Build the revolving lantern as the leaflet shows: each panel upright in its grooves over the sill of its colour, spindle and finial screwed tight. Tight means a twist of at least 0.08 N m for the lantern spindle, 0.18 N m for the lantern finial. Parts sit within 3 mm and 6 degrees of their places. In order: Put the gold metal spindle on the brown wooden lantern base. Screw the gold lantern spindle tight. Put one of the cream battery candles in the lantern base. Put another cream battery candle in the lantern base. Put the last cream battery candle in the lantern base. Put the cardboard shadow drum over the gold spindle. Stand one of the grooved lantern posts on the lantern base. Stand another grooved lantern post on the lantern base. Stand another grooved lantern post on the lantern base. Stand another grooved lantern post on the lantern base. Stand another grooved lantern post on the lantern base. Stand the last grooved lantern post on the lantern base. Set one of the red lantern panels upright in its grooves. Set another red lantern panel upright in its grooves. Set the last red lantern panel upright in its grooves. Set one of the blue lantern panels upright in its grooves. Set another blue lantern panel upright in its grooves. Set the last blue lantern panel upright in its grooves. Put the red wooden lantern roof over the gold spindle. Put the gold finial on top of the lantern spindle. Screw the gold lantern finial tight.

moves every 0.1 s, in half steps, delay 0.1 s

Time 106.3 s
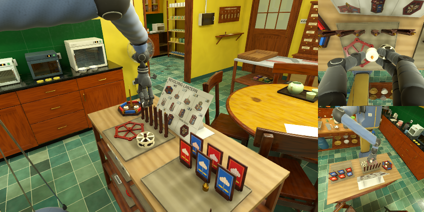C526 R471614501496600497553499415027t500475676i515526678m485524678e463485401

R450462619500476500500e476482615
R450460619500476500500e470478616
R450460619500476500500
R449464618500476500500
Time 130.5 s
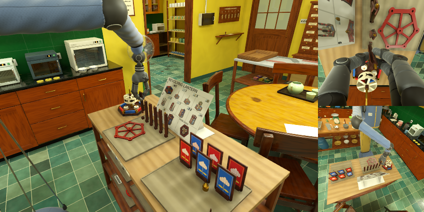C526 R463621537496600497418495443002t500487676i515512677m485512677e454495439

R474382538500530500500e482418528
R463384554500544500500e473418543
R451396572500558500500e464430559
R443408586500570500500e457442567
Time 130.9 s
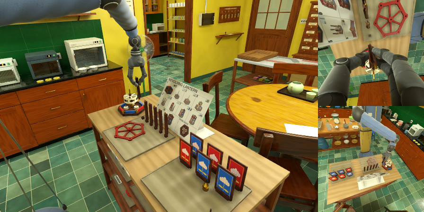C526 R458600544496600498408496460002t500487676i515512677m485512677e451478442

R437428595500578500500e455466571
R436438600502582499500
R431456603503586501500
R429472602502588503500e454530581
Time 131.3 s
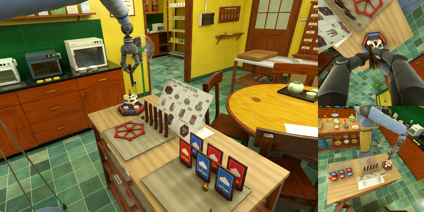C526 R444583566496600502403496523002t500487676i515512677m485512677e442469457

R431498601502586503500e441512587
R435524596503580501500e438510585
R443562579503566501500e448544575
R457592558504552502500
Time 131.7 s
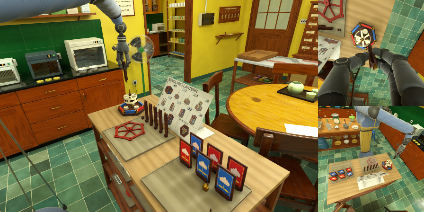C526 R432583585495600504429494570002t500487676i515512677m485512677e431472474

R473618536503534501500
R485628521503520501500
R489626509503510501500
R496612500
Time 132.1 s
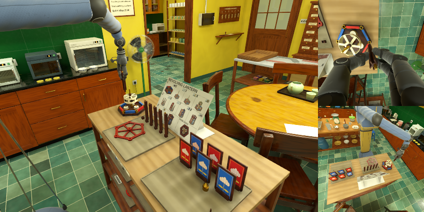C526 R425610595495600506453492588002t500487676i515512677m485512677e425490484

R498586497
R498558497
R498528497
hold
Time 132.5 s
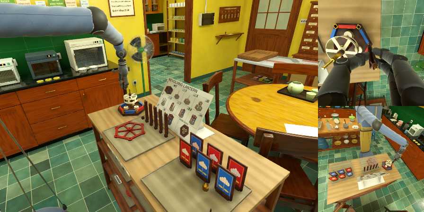C526 R425626595495600507453492588002t500487676i515512677m485511677e423503486

hold
hold
R499498498501500497500
R501500497
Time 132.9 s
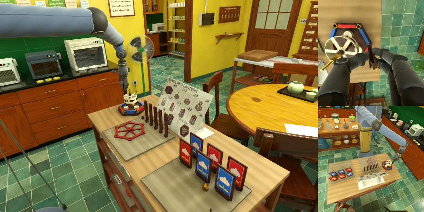C526 R425627595495600507453491588002t500487676i515512677m485511677e423504485

R501502497
R499504498
R497508499
R496510500
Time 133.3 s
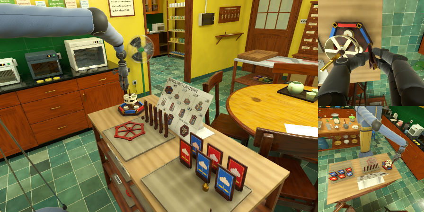C526 R426628594496600507453492588002t500487676i515512677m485511677e424504485

R496512500
R497514499i500485493
R497514499
R497512499
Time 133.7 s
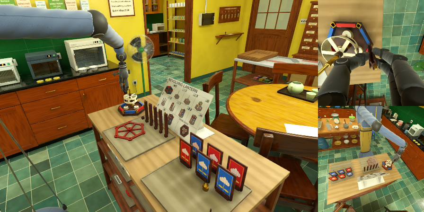C526 R426631594496600507453492588002t500487676i515512677m485511677e423506485

R497506499
hold
hold
Rt500509496i500492497m500492497
Rt500499500i500499500m500499500
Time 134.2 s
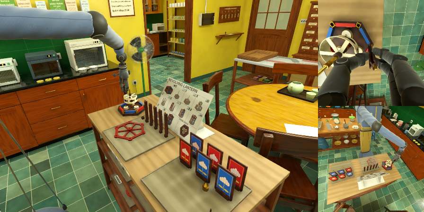C526 R426632594496600507453492588002t500487676i515512677m485512677e423508486

Rt500498500i500501500m500501500
Rt500498500i500503500m500503500
Rt500497500i500504500m500504500
Rt500494500i500507500m500508500
Rt500493500i500507500
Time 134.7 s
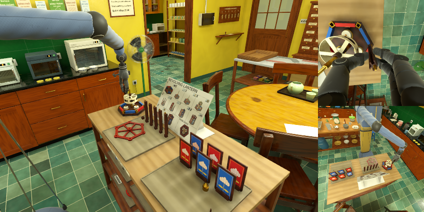C526 R426633594496600507453492588008t500484676i515514677m485514678e423508486

hold
hold
R497498499
R497486499
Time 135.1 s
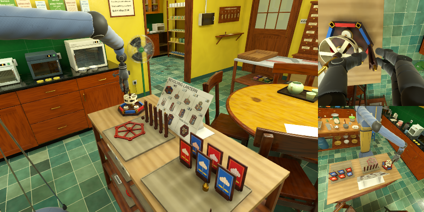C526 R426633594496600507453492588021t500477676i515521678m485521678e423508486

R497464499t500500501
R497432499
R496402500
R500384496500496500500
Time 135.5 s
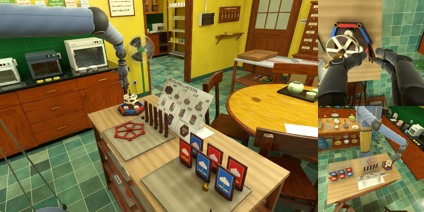C526 R426623594496600508453492588022t500477677i515521678m485521678e424504484

R506378484500490500500e512422485
R521392466497476499500m500501501
R534416445496460498500
R548454422496446498500t500499500i500501501m500501500
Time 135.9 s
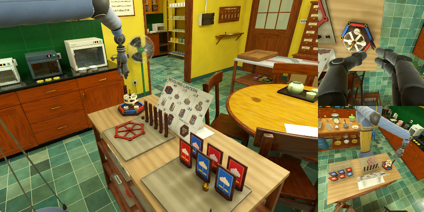C526 R429600589497600507442492581022t500477677i515521678m485522678e429486479

R562478404496432498500e543454433
R569504392496424498500t500498500m500501500e542464431
R568522391494424499500t500499500i500501500m500501500e538476433
R566530394496426500500t500499500m500501500e534482441
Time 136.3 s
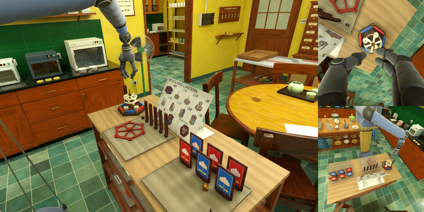C526 R441597572497600505413495549024t500476677i515522678m485522678e439476463

R562540397496426500500
R565542397497426499500t500499500i500501500m500501500
R565542397497428499500
R562542399497430499500
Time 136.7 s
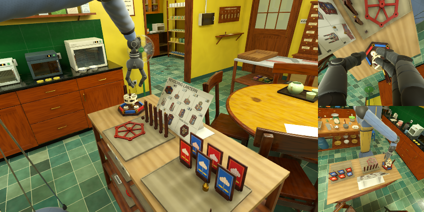C526 R457606546496600500401496490026t500475677i515523678m485523678e447472449

R556538405497432502500e532534442
R546530423497444502500t500499500i500501500m500501500e531548445
R535524443498460501500e521540463
R518512469499476498500e510522482
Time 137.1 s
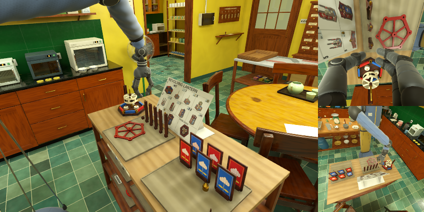C526 R469614528495600497415495448027t500474677i515524678m485524678e454475436

R502504489
hold
hold
hold
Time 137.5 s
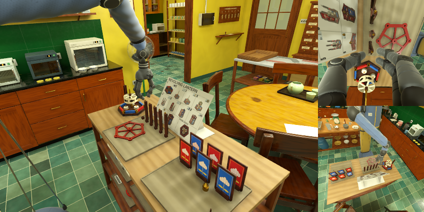C526 R471616525496600497419495442028t500474677i515524678m485524678e455477433

R499518498499502503500
R499542498t500501500i500499500m500499500
R497562499t500504499i500497499m500497499
R496566500t500504500i500496500m500496500
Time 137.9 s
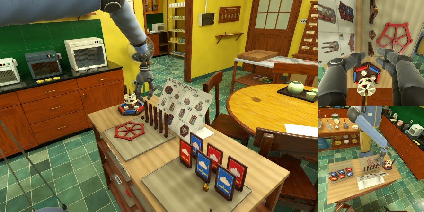C526 R471622525495600496419494442027t500474677i515524678m485524678e455481434

R496558500t500504499i500496499m500497499
R494544499t500503500i500497500m500498500
R496524500t500505500i500495500m500495500
R494510499m500496500
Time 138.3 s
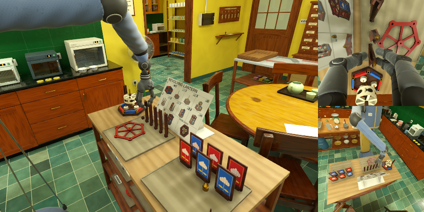C526 R471634525495600496418493443019t500479676i515520678m485521678e455490436

Rt500504500i500495500m500496500
Rt500505500i500495500m500496500
R498496501t500505500i500495500m500496500
Rt500505500i500495500m500496500
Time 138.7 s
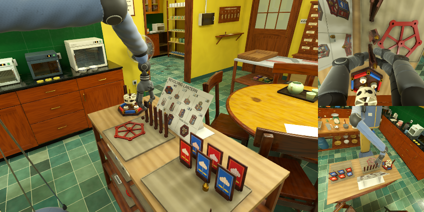C526 R471634525495600497418494442008t500485676i515514678m485516678e455491436

Rt500499500i500499500m500495500
R496494500t500504498i500497498m500498499
R496486500t500512495i500491496m500493497
R497476499t500520491i500486494m500488495
